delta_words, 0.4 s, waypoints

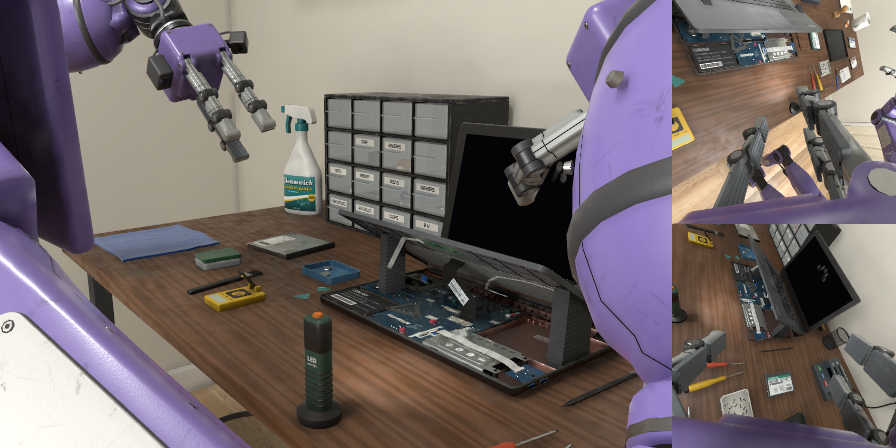R 204 68 489, 9 52 85, 93 -35 11, 128. L -130 84 866, 53 70 -47, 34 -69 -64, 43. Camera 1104, 0 23 97, 100 1 0

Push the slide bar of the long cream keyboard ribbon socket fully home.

R right 0 tipaway 0 L right 44 down 53 near 18 tipnear 27 ccw 13 tipright 4 close 42
